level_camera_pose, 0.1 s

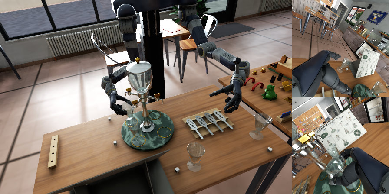R -167 634 743, 85 38 -36, -39 0 -92, 58, tips 15 11 124, 23 86 126, 6 81 126, -10 43 56, -22 42 51. L 283 541 628, -89 37 -25, -27 0 96, 96, tips 15 12 123, 24 -105 125, 6 -107 125, -10 -40 66, -21 -39 60. Base. Camera 765, -6 61 79, 99 10 0
R458658436585538464461500408058t500500500i500500500m500500500r500500500l500500500 L571635407411537475473500596096t500500500i500500500m500500500r500500500l500500500 B500500500

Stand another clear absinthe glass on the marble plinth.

R458659436585538464461500408043t501512499i500495500m500492498l501499501 Li499499500
